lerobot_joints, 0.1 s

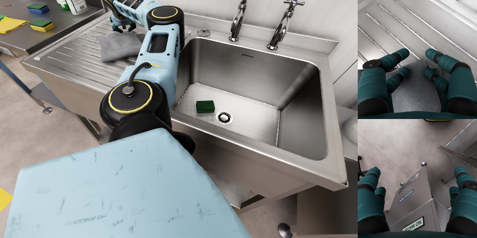R joints 145 54 -126 109 -59 91 136, 418 -242 1033, 0 0 -100, 0 100 0, 112, tips 19 -66 131, 19 66 131, -19 66 131, -19 -66 131. L joints 94 58 89 56 112 49 -126, 110 932 946, 4 72 -69, 100 -5 0, 24, tips 19 20 131, 19 -20 131, -19 -20 131, -19 20 131. Torso joints 607. Camera 77 71 1298, 20 56 -80, 94 -34 0
{"right_j1.pos": 144.6, "right_j2.pos": 53.9, "right_j3.pos": -125.9, "right_j4.pos": 109.4, "right_j5.pos": -58.8, "right_j6.pos": 91.4, "right_j7.pos": 135.9, "right_grip.pos": 100, "right_thumb_x.pos": 18.6, "right_thumb_y.pos": -65.9, "right_thumb_z.pos": 131.1, "right_index_x.pos": 18.6, "right_index_y.pos": 65.8, "right_index_z.pos": 131.2, "right_middle_x.pos": -18.6, "right_middle_y.pos": 65.8, "right_middle_z.pos": 131.2, "right_ring_x.pos": -18.6, "right_ring_y.pos": -65.8, "right_ring_z.pos": 131.2, "left_j1.pos": 93.7, "left_j2.pos": 57.5, "left_j3.pos": 89.3, "left_j4.pos": 55.6, "left_j5.pos": 112.0, "left_j6.pos": 49.0, "left_j7.pos": -125.9, "left_grip.pos": 22, "left_thumb_x.pos": 18.6, "left_thumb_y.pos": 20.3, "left_thumb_z.pos": 130.7, "left_index_x.pos": 18.6, "left_index_y.pos": -20.3, "left_index_z.pos": 131.1, "left_middle_x.pos": -18.6, "left_middle_y.pos": -20.5, "left_middle_z.pos": 131.3, "left_ring_x.pos": -18.6, "left_ring_y.pos": 20.4, "left_ring_z.pos": 131.1, "t1.pos": 606.8}

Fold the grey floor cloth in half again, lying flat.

{"right_j1.pos": 144.6, "right_j2.pos": 53.9, "right_j3.pos": -125.9, "right_j4.pos": 109.4, "right_j5.pos": -58.8, "right_j6.pos": 91.4, "right_j7.pos": 135.9, "right_grip.pos": 100, "right_thumb_x.pos": 18.6, "right_thumb_y.pos": -65.8, "right_thumb_z.pos": 131.2, "right_index_x.pos": 18.6, "right_index_y.pos": 65.7, "right_index_z.pos": 131.2, "right_middle_x.pos": -18.6, "right_middle_y.pos": 65.7, "right_middle_z.pos": 131.2, "right_ring_x.pos": -18.6, "right_ring_y.pos": -65.7, "right_ring_z.pos": 131.2, "left_j1.pos": 93.1, "left_j2.pos": 57.5, "left_j3.pos": 90.9, "left_j4.pos": 55.9, "left_j5.pos": 112.2, "left_j6.pos": 48.1, "left_j7.pos": -126.7, "left_grip.pos": 22, "left_thumb_x.pos": 18.6, "left_thumb_y.pos": 20.3, "left_thumb_z.pos": 130.7, "left_index_x.pos": 18.6, "left_index_y.pos": -20.0, "left_index_z.pos": 131.4, "left_middle_x.pos": -18.6, "left_middle_y.pos": -20.2, "left_middle_z.pos": 131.5, "left_ring_x.pos": -18.6, "left_ring_y.pos": 20.1, "left_ring_z.pos": 131.4, "t1.pos": 606.8}
